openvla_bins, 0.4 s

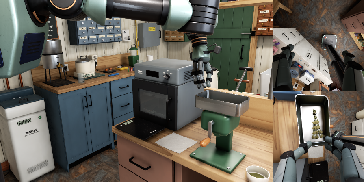R 267 -29 849, 12 99 -5, -72 5 -69, 35, tips 0 -27 146, 12 25 147, -12 25 147. L -723 -206 777, 4 96 28, 100 -4 -1, 126, tips 0 75 145, 12 -74 147, -12 -74 147. Camera 519, -4 -96 -28

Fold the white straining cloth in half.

62 129 153 147 126 133 70 128 128 128 128 128 128 128 128 128 128 128 128 128 128 128 255 128 128 128 128 128 128 128 128 128
